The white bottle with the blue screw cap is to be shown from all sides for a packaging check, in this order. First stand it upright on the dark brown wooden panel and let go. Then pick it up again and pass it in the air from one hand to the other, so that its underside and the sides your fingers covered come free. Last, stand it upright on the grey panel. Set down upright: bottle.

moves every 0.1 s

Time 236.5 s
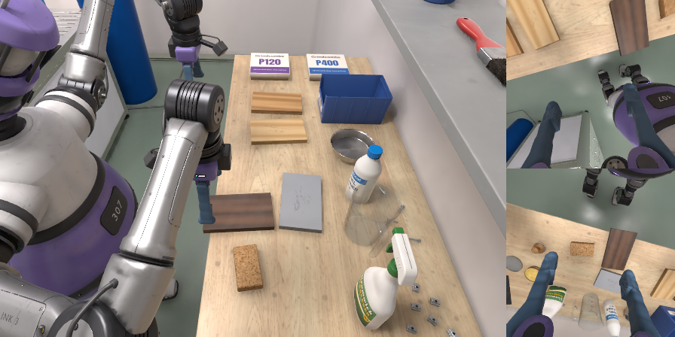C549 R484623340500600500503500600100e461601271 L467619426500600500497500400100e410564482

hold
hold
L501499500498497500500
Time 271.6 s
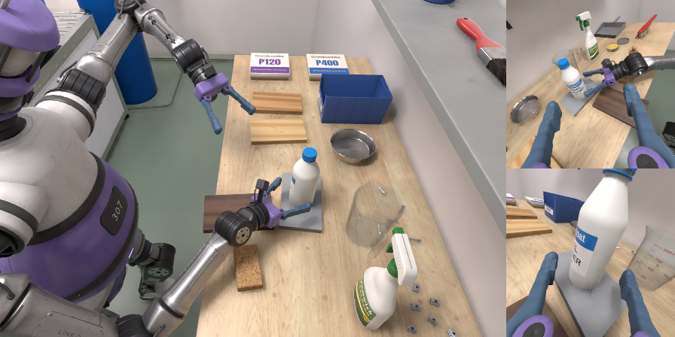C549 R533673379574522564565500424099e441683287 L495631406560549436427500432100e412601504

R482487485498499503500
R483486486498499503500
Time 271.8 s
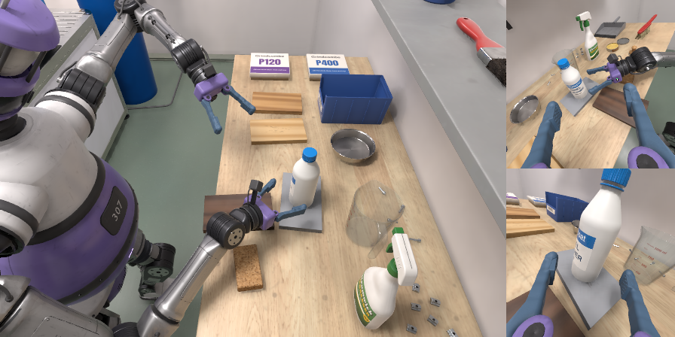C549 R529670375573524564566500425099e440683282 L495631406560548436427500432100e412601504

R484484486497500503500
R484484486497500503500
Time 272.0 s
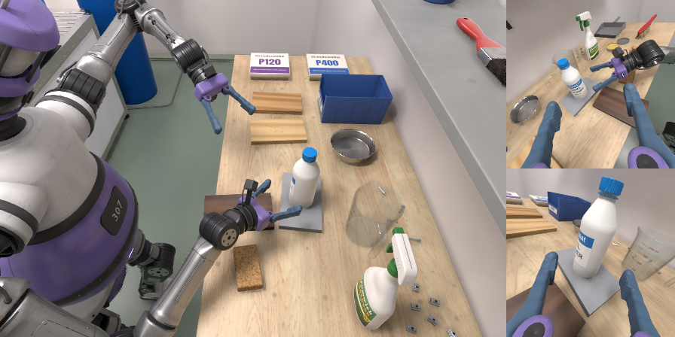C549 R525666372573527563566500425099e439682279 L495631406560549436427500432100e412601504

R484483486497500503500
R484484486497500504500
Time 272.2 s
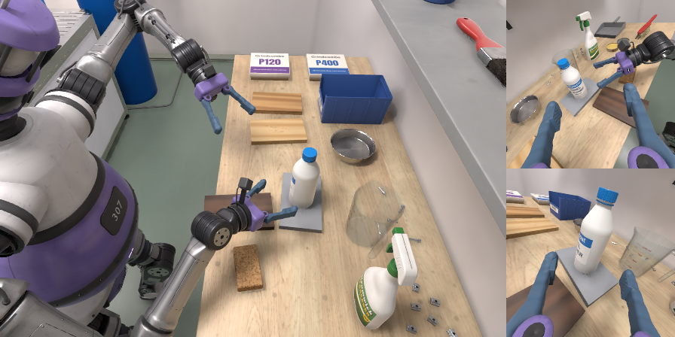C549 R521663369572530563566500425099e440681276 L495631406560549436427500432100e412601504

R485484486497500504500
R485484487497500503500
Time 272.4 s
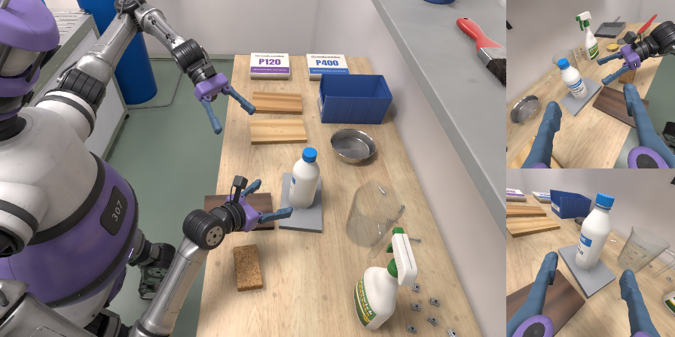C549 R518659366571534562566500424099e440679274 L495631406560549436427500432100e412601504

R486486488497500503500e505489487
R489489490498500503500e504490489
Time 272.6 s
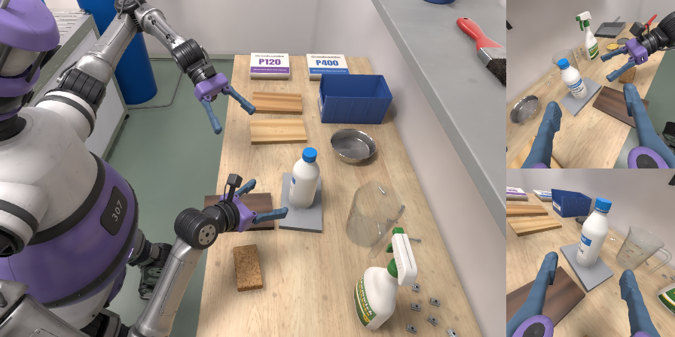C549 R515656363570537561565500424099e441677271 L495631406560549436427500432100e412601504

R493492493498500502500e503494494
R496496496
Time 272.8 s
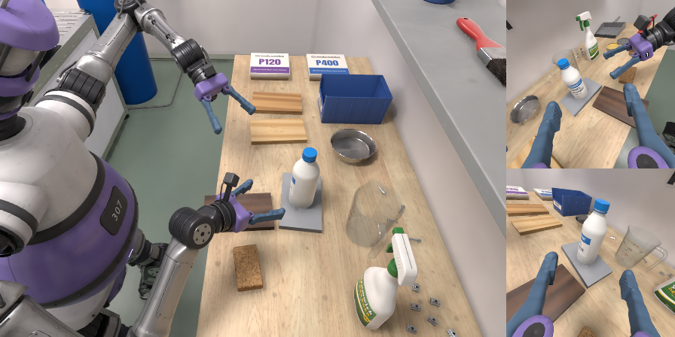C549 R513654362570538560565500424099e442676269 L495631406560549436427500432100e412601504

R498498498
hold
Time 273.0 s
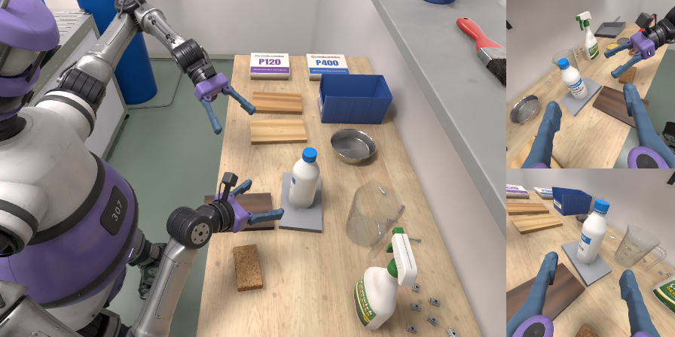C549 R512654361570539560565500424099e442676269 L495631406560549436427500432100e412601504

hold
hold
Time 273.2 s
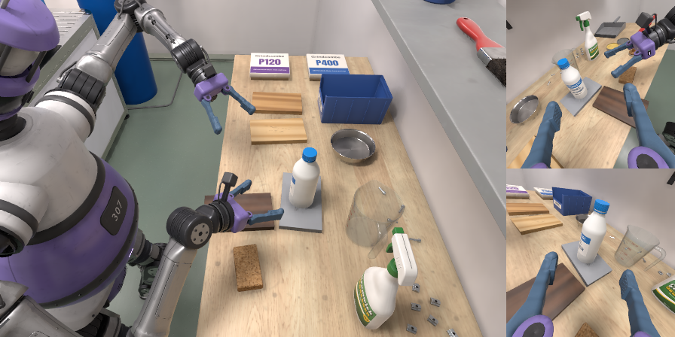C549 R512654361570539560565500424099e442676269 L495631406560549436427500432100e412601504

hold
hold
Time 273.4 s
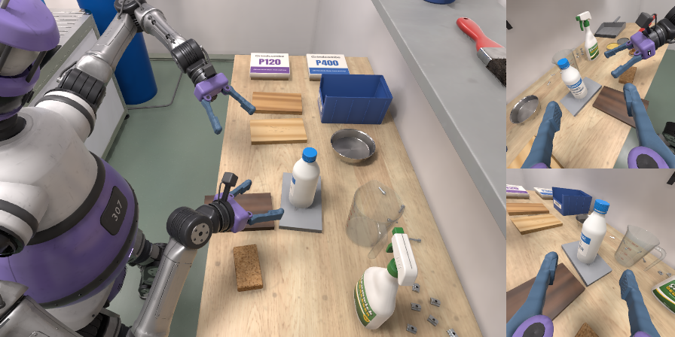C549 R512654361570539560565500424099e442676269 L495631406560549436427500432100e412601504

hold
hold
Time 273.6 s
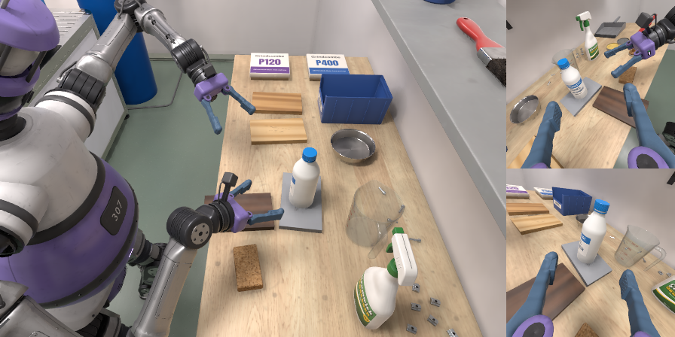C549 R512654361570539560565500424099e442676269 L495631406560549436427500432100e412601504

hold
hold
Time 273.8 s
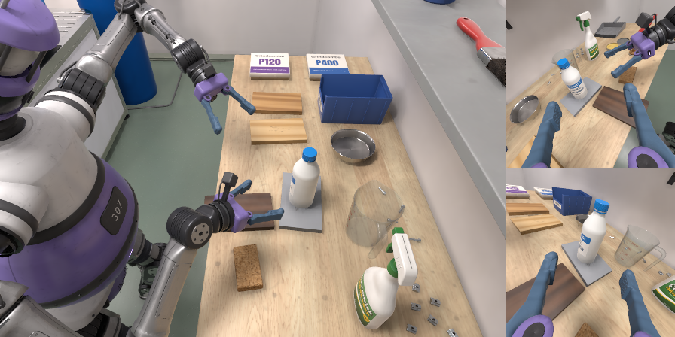C549 R512654361570539560565500424099e442676269 L495631406560549436427500432100e412601504

done
